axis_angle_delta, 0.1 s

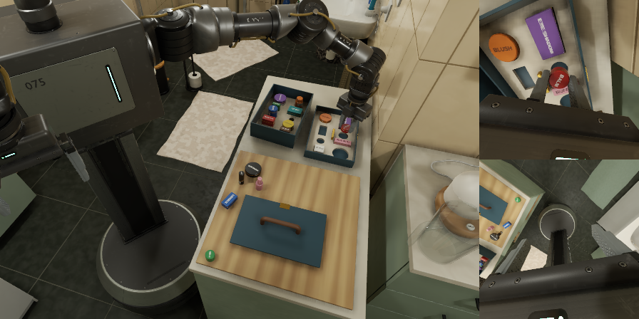R 371 -109 460, 0 0 -100, 0 -100 0, 110. L 294 799 65, 0 -1 -100, 99 13 0, 34. Camera 774 0 868, -54 35 -77, 55 84 0

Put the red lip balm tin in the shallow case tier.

right position: 0.0 0.0 0.0
left position: 0.1 0.0 -1.6; rotation: 0.55 -0.81 -0.18 0.2; gripper: 0.0
